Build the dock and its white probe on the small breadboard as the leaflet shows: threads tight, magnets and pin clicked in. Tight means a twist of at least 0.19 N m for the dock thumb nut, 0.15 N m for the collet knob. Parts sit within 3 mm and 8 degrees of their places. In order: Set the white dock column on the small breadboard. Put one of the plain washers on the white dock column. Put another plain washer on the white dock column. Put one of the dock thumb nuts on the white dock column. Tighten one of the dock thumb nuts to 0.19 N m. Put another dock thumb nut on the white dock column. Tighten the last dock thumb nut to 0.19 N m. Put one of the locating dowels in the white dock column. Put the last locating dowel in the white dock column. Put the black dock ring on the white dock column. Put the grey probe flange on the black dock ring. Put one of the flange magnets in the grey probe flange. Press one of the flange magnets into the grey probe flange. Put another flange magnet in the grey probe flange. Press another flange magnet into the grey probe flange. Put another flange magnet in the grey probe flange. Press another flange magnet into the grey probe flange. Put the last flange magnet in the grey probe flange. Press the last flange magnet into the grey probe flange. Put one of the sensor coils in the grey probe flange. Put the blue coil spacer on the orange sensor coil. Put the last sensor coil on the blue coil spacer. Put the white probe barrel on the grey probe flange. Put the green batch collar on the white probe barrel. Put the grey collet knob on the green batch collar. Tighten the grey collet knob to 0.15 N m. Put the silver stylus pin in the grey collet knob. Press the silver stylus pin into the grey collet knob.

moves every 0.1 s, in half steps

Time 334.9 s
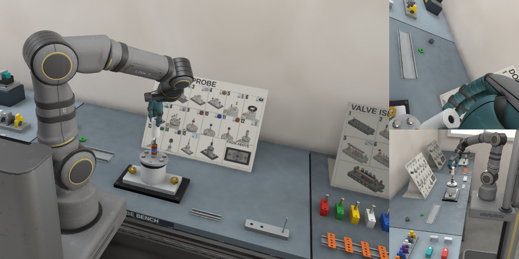C529 R484628486498600500458499591018t512523604i520553606m505554605e437563420

R498540501
R501552502
R500560500
R501560502
R500552500
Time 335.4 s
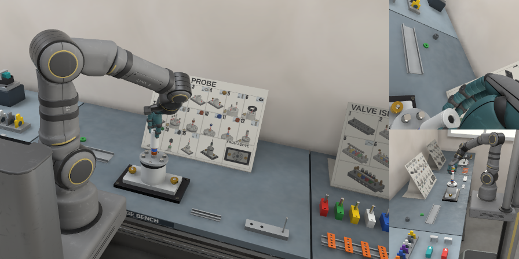C529 R484639486497600499458500591018t512523604i520553606m505554605e439563423

R500542500
R502538499
R503536501
R503536501
R501528502
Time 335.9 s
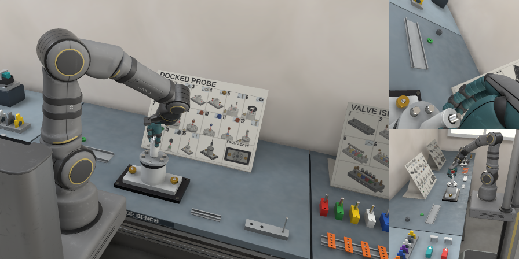C529 R484646486497600499458500591018t512523604i520553606m505554605e441563426

hold
hold
hold
Rt501511497i499493498m500497499
Rt500504500i500498500m500499500
Rt500499500i500501500m500501500
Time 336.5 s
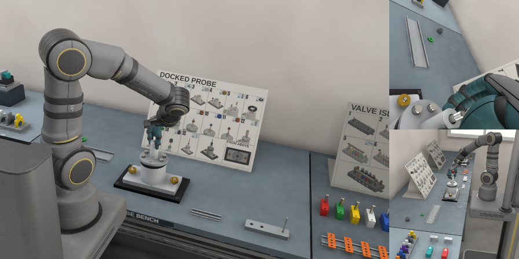C529 R484647486497600499458500591019t511522604i520553606m505554605e442563426

Ri500501500m500501500
Rt501498500i500502500m500502500
Rt501498500i500503500m500503500
Rt501495500i499507500m500506500
Rt500493500i499509500m500507500
Rt500495500m500506500
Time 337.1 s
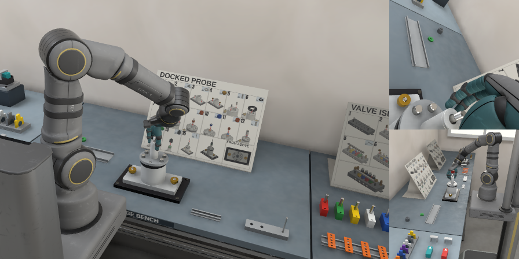C529 R484647486497600499458500591032t512517605i520561606m505561605e442563426

hold
Rt501499500
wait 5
R499500503
hold
hold
hold
hold
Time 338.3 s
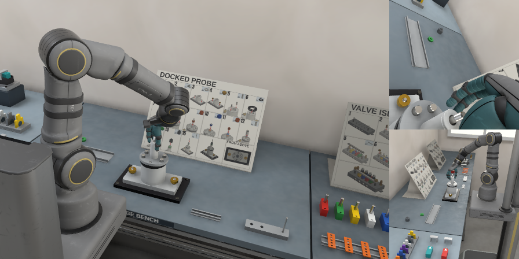C529 R484647486497600499458500591038t513514605i520565606m505564605e442563426

R500480500
R500460500
R501442502
R503440501
R503456501
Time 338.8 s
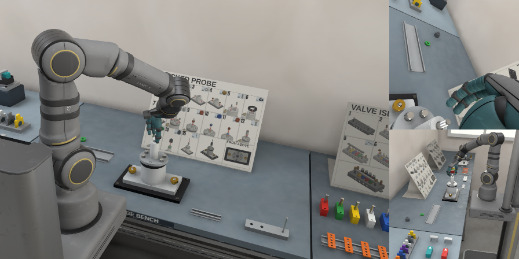C529 R484640486497600499458500591038t513514605i520565606m505564605e440563424

hold
hold
hold
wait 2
Rt500497500i500503500m500497499
Rt500490501i498512501m499483490
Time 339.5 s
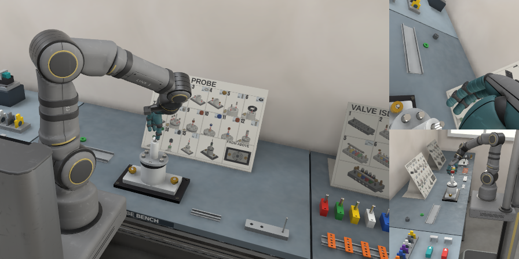C529 R484638486497600499458500591039t513513605i520567606m505562604e439563423

Rt500482500i496519499m499476476
Rt500479499i495520498m500477465
Ri495513497m501489470
Rt500492498i498506498
Ri498502499m501499493
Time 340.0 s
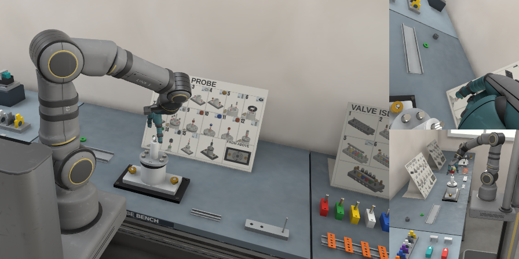C529 R484638486497600499458500591060t513491604i514589604m505537565e439563423

Rm500500497
Ri499500500m500500498
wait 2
R486490512500496500500t500507501i500493501
R470482525500490500500t500510498i500487495
R440490550500482500500t500514493i500484489
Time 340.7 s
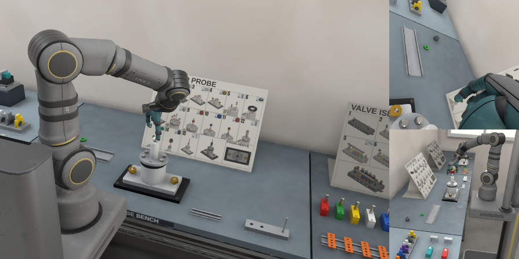C529 R482637487497600499457500590050t513496604i513581604m505537562e439563422

R417508569500474500500t500513487i500487487
R396528586502468499500t500511489i500490492
R385542595502464499500t500509493i500497497
R380546598502464499500t500503497i501497499
R378550598502462499500t500503499
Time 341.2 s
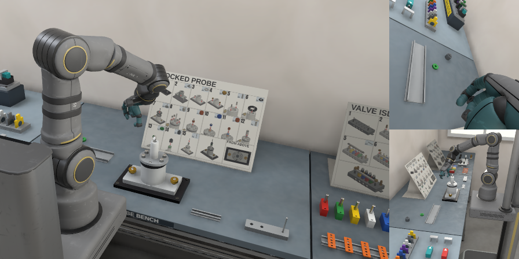C529 R462642504498600498437500578026t513512591i513566591m505537562e440563427

R378550598503462501500t500503499i500497499
R376552599503462501500t500502500i500499500
R376552599503462501500i500498500
R375552598502462499500i500501500
R375550598502462499500i500501500
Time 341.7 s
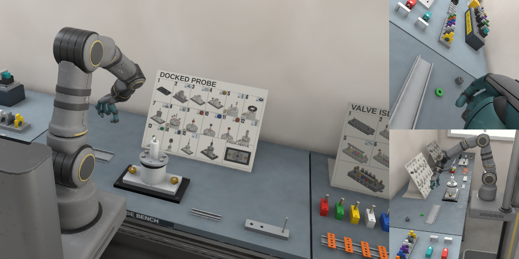C529 R440651522499600498421500561023t513514591i514564591m505537562e444565444

R376552599502462499500
R378556598503464501500
R384566593503464501500
R402584579503470501500
R425598560503476501500
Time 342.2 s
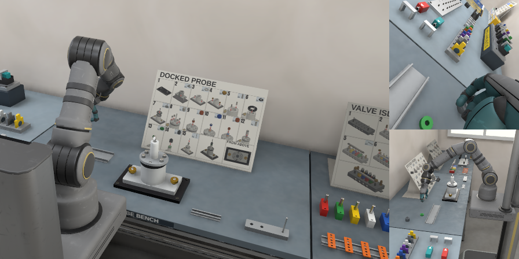C529 R416664541500600498408501539024t513515591i513565591m505537562e443576465

R453598539
R477586521
R493558508
hold
hold
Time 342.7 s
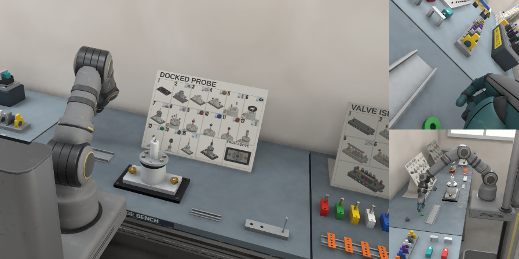C529 R411677545500600499406500535024t513515591i513565591m505537562e443585475

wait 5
R502498499
hold
hold
R502524499
R502546499
R502560499500498500500
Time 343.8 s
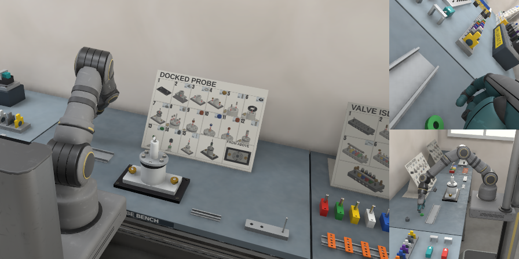C529 R412680545500600500406500535024t513515591i513565591m505537562e444587476

R502556499
R502538499
hold
hold
hold
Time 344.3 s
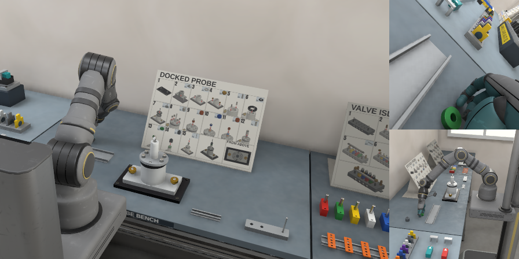C529 R412688545500600500406500534024t513515591i513565591m505537562e445591479

hold
Rt500502500i500498501
R500498500t501505500i500496501
Rt501504500i501495500
R501498502i501495500
Rt500501500i500495500
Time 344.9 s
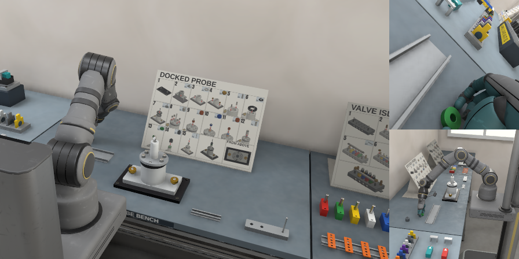C529 R412688545500600500406500534017t514519591i514559592m505537562e445591479

Rt500502500i500495500
Rt500503500i500495500
Rt501503500i501495500
Rt500499500i500499500
Rt500501499i500498499m500500499
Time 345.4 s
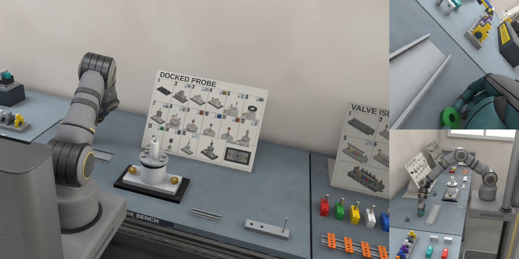C529 R412687545500600500406500534013t514520591i515555592m505537562e445591479

Rt500503499i501497498m500500497
Rt500505498i501496498
Rt500504499m500500497
Ri500495499m500500497
hold
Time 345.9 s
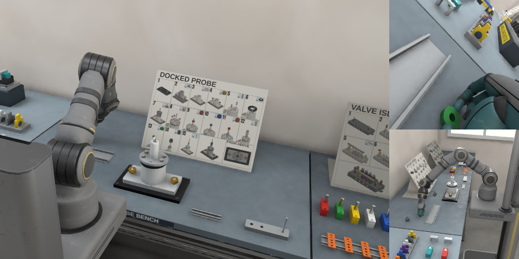C529 R412688545500600500406500534011t514522591i514555592m505537558e445591479

Ri501495498m500500497
hold
hold
R502476499m500501498
R506450494500502500500
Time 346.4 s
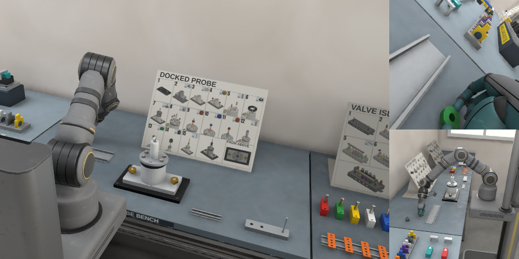C529 R412686545500600500406500534012t514522591i515555592m505537555e445591479

R530426475500508500500e498444454
R559414453500514500500
R588414431500520500500
R606418417500524500500
R615422410500528500500
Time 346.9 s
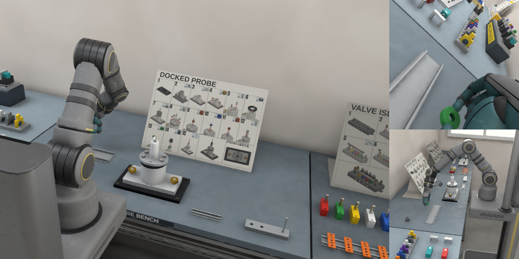C529 R424671535500600501410500544012t514522591i515555592m505538554e446577466

R618424406498528501500
R620426405497528499500
R620426405497528499500
R620426405497528499500
R619426403498528501500
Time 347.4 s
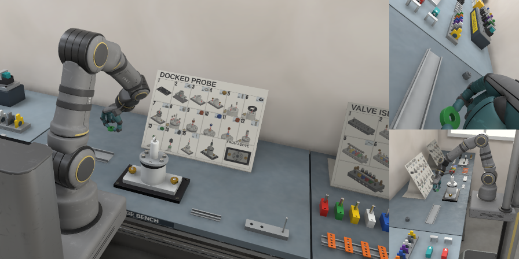C529 R447656517500600501420500560012t514522591i515555592m505538554e446566445

R620426405498528501500
R620426405498528501500
R620424405497528499500
R618426406497528499500
R615430410497528499500
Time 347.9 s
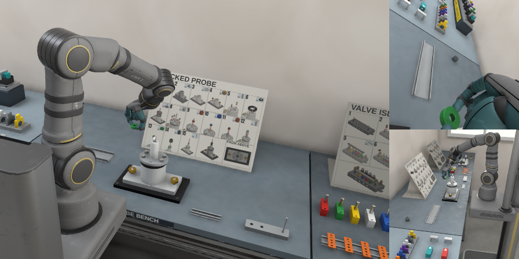C529 R467643500500600501432500573012t514522591i515555592m505538554e441563429

R609442415497526499500
R590468430498520501500
R567494447498514501500
R540508470498508501500
hold
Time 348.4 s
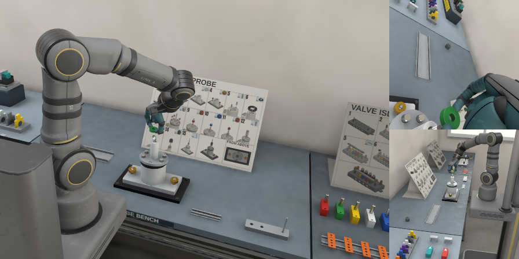C529 R484637486499600500442500582012t514522591i515555592m505538554e441563426

R509504495499502498500
hold
hold
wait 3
R499500503
hold
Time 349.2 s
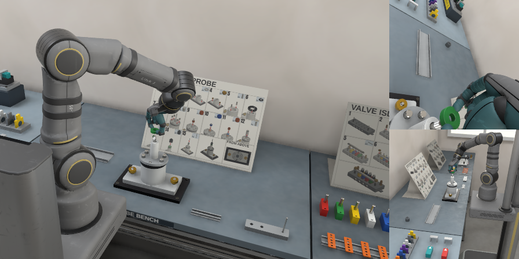C529 R484638486500600500443500582012t514522591i515555592m505538554e441563426

hold
R502510504
R502520504502500499500
R502526504
R502524504
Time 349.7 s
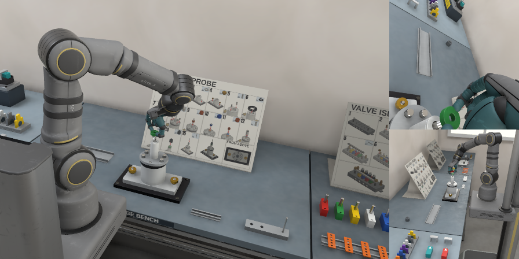C529 R484640487501600500443500582012t514522591i515555592m505538554e442563427

R501524502
R501526502
R501528502
R501530502
hold
